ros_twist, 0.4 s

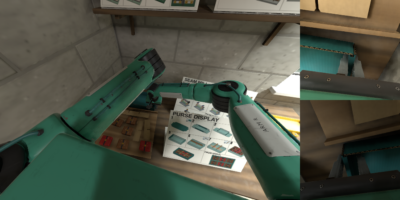R 606 137 886, 14 1 -99, -7 100 0, 30. L 595 382 880, 10 0 -99, -6 100 0, 9. Base. Head 17 49. Camera 130 23 1526, 63 19 -75, 29 -96 0

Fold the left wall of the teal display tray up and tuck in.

right_twist: {linear: {x: 0.000, y: 0.001, z: 0.000}, angular: {x: 0.00, y: 0.00, z: 0.00}}
right_gripper: {position: 0.030}
left_twist: {linear: {x: 0.000, y: 0.001, z: 0.010}, angular: {x: 0.00, y: 0.00, z: 0.00}}
left_gripper: {position: 0.007}
cmd_vel: {linear: {x: 0.000, y: 0.000}, angular: {z: 0.000}}
head: {pan: 0.00, tilt: 0.00}
